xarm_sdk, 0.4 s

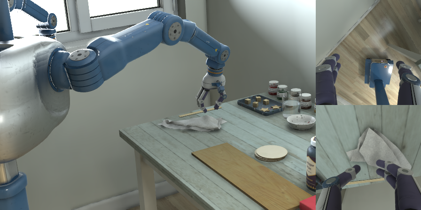R 665 -443 74, 13 19 -97, -63 78 6, 36, tips 0 -27 146, 12 26 146, -12 26 146. L 659 225 186, 0 0 -100, 0 -100 0, 126, tips 0 75 145, 12 -74 147, -12 -74 147. Camera -1117 -874 759, 88 32 -34, 31 -95 -8
right.set_servo_cartesian([664.8, -443.0, 73.6, 176.3, 12.8, -141.9])
right.set_gripper_position(242)
right.move_thumb(0.0, -27.1, 145.6)
right.move_index(11.5, 25.9, 146.4)
right.move_middle(-11.5, 26.0, 146.4)
left.set_servo_cartesian([659.1, 225.3, 186.5, -179.9, 0.1, 0.1])
left.set_gripper_position(850)
left.move_thumb(0.0, 75.2, 145.4)
left.move_index(11.5, -74.1, 146.5)
left.move_middle(-11.5, -74.1, 146.5)

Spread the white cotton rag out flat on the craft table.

right.set_servo_cartesian([666.0, -442.6, 56.7, 169.6, 20.0, -156.3])
right.move_thumb(0.0, -27.2, 145.6)
right.move_index(11.5, 26.0, 146.4)
right.move_middle(-11.5, 26.1, 146.3)
left.set_servo_cartesian([659.2, 225.3, 186.5, -179.9, 0.0, 0.1])
